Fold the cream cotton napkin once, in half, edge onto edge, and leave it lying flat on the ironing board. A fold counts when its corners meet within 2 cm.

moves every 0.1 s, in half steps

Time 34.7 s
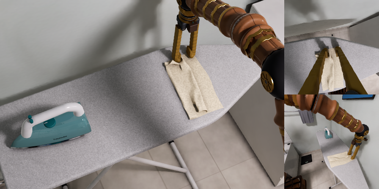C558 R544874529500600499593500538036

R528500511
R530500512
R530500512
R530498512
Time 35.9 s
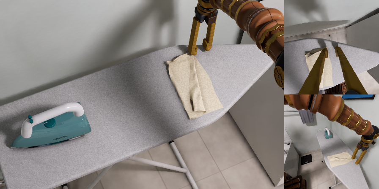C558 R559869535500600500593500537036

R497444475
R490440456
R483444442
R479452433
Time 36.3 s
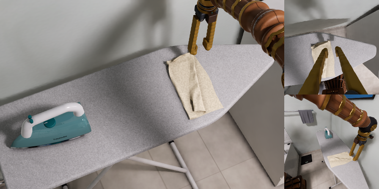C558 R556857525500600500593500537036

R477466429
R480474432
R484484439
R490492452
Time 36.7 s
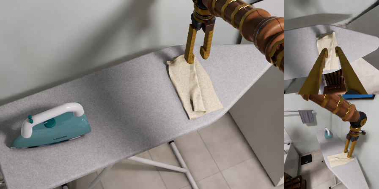C558 R553852511500600500593500538036

R495496467
hold
hold
R500500500
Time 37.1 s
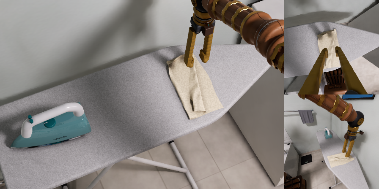C558 R552852508500600500593500537036

hold
R497500490500502500464
R495504476500504500500
R491506458500504500500
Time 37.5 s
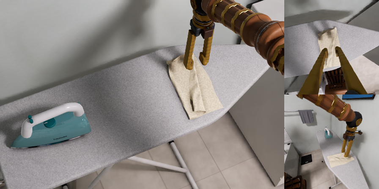C558 R552853504500600500593500536036

R486510440500504500500
R484516426500504500500
R482520417498506501500
R480524412
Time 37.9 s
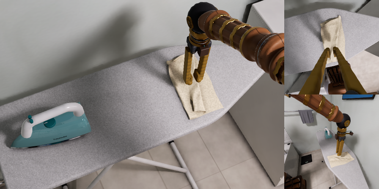C558 R548857488500600500595500532009

R481530411498504501500
R482540417498506501500
R484548430498506501500
R488550448498504501500
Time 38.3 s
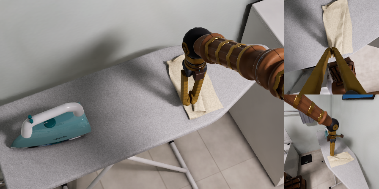C558 R544866471500600500596500529000

R493548468498504501500
R498540486
R500526496
R509512500
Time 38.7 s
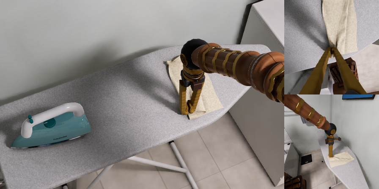C558 R544873468500600500596500528000

R521504507500502500500
R531500509
R536498509
R534498510
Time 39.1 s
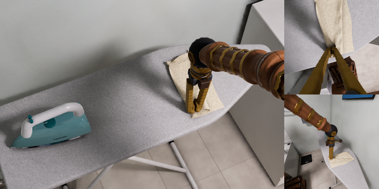C558 R551874470500600500596501527000

R534500510
R536500509
R535500508
R536500509
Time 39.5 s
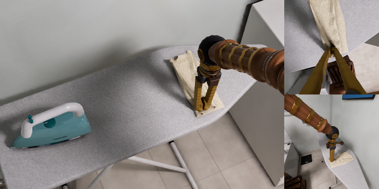C558 R558874472499600500596501527000

R536500509
R533500508
R533500508
R536500509
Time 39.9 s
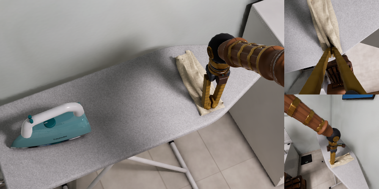C558 R565874475499600499596501527000

R534500510
R534500510
R536500509
R535500508
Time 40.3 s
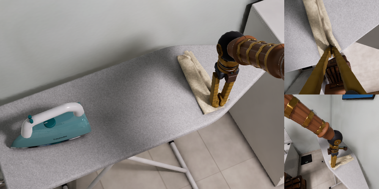C558 R573874477499600499596501527000

R533500508
R526500507
R512500503
R503502501
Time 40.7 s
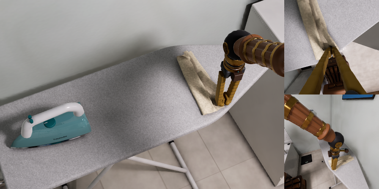C558 R577874478500600500596501527000

hold
R501492502500498500500
R499476503500496500500
R494462514500496500500
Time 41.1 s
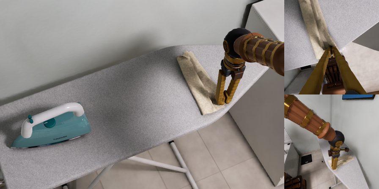C558 R577871479500600500596500528000

R487450528500496500500
R481444543499496498536
R473442560500494500500
R467446574500494500500
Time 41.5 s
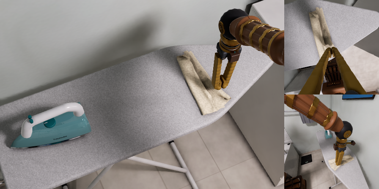C558 R572859489500600499595500532000

R465452579500496500500
R462458583500496500500
R460462584500496500500
R463468580503494501500
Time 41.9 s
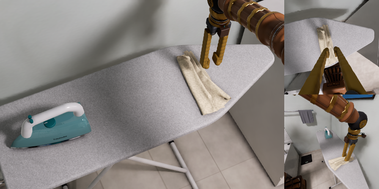C558 R564850507501600499594500535027

R470476570503494501500
R476484556
R483492539
R490498525
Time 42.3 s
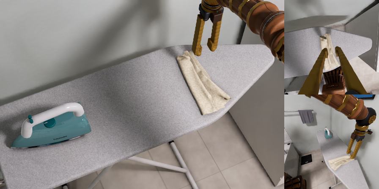C558 R559847518501600499593500537036

hold
hold
hold
R500506487500500500496
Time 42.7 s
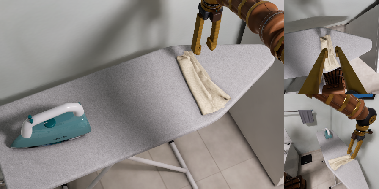C558 R559847518500600499593500537036

R501512470
R503518456
R503524443501500502500
R504532434
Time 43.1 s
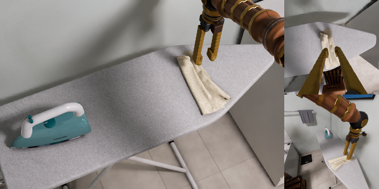C558 R560852508500600500593500537032

R505536427
R504542425
R504542429
R503542443
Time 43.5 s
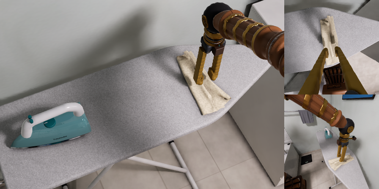C558 R561861492500600500593500537032

R504536458
R502528477500498500500
R501520488
hold
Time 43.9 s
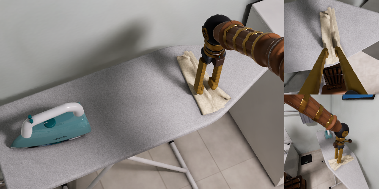C558 R561867488500600501593500538032

R499504498
R500500500
hold
hold
hold
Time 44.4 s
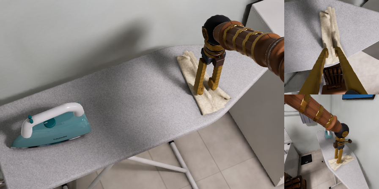C558 R561867488500600500593500538032

R501518502500502500500
R503536501
R503532501
R501516502499500498500
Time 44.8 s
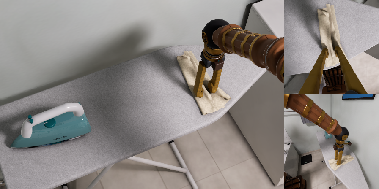C558 R561873488500600500593500537032

R500508500
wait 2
R500498500500500500490
R500498500500500500490
R500500500500500500490
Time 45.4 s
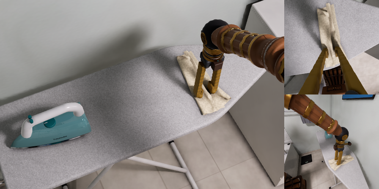C558 R561873488501600500593500537032

hold
hold
R500498500501500502490
hold
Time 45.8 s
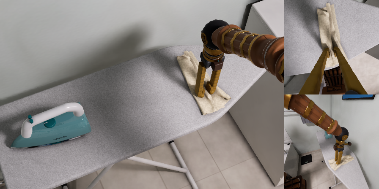C558 R561873488500600500593500537018

R502500499500500500500
hold
R500500500
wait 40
R500498500500500500491
R500498500500500500491
R500500500500500500491
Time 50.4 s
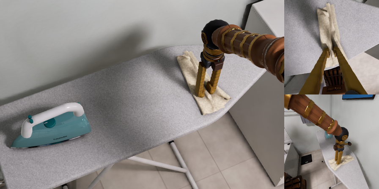C558 R561873488500600500593500537018

hold
hold
R500498500500500500493
hold
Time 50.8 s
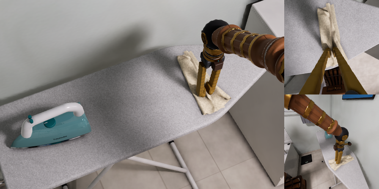C558 R561873488500600500593500537009

hold
hold
hold
hold
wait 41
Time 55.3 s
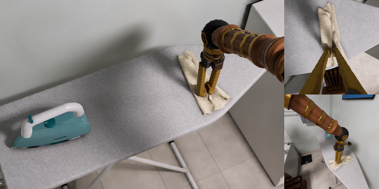C558 R561873488500600500593500537006

R496490497
R491478495
R483470493
R473468491
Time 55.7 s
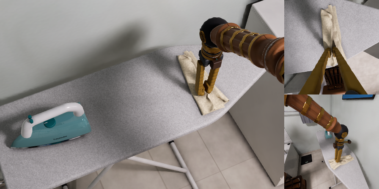C558 R559869487500600500593500537006

R465472488
R461482483
R460494482
R458502482
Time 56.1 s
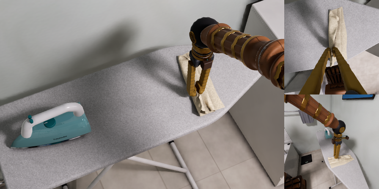C558 R550866483501600500593499537006

R459510484
R462518485
R467524487499500503500
R475526490
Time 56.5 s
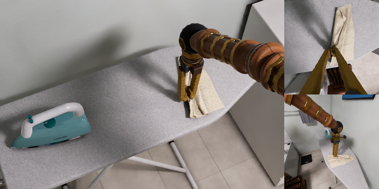C558 R543870480500600500593500537006

R482522491
R488518494
R495510498
hold
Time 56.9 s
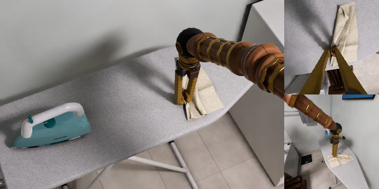C558 R541873479500600500593500537006

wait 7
R500498500500500500518
hold
R500500500
hold
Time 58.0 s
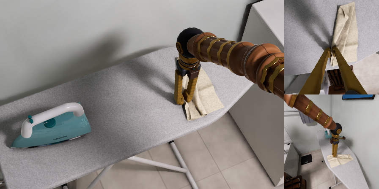C558 R541873480499600500593501537010

hold
hold
hold
hold
R495498498
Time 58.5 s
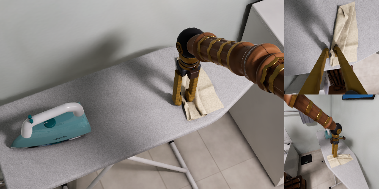C558 R541873480499600500593501537024

R484498494
R475498490
R472500489
R472500489
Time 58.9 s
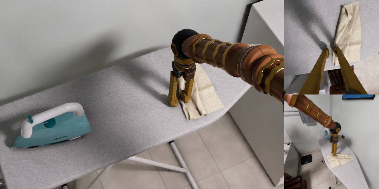C558 R536873478500600500593500537024

R472500489
R476492492500502500500
R488478497500508500500
R498464510500512500500
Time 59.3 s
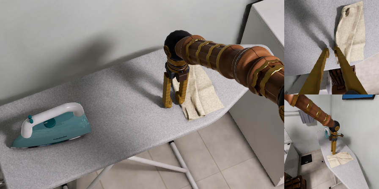C558 R531871476500600500594500535024

R503452530500512500500
R511450550500512500512
R519456571500514500500
R525466584500514500500
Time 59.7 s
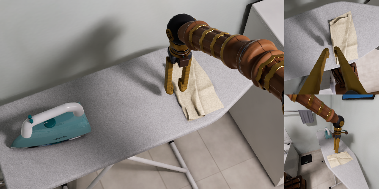C558 R534861486500600500597500525024

R526478590500512500500
R529488593500512500500
R529500593502514499500
R528510584502514499500
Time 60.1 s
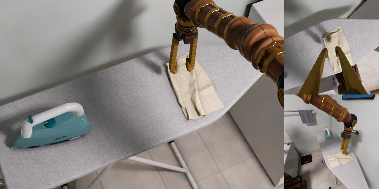C558 R539858506500600499599500516036

R522520569502512499500
R515524548502510499500
R508522525
R505518511
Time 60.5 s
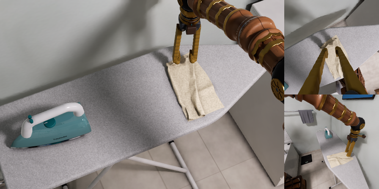C558 R543863517500600499600500509036

R502508504
hold
hold
hold
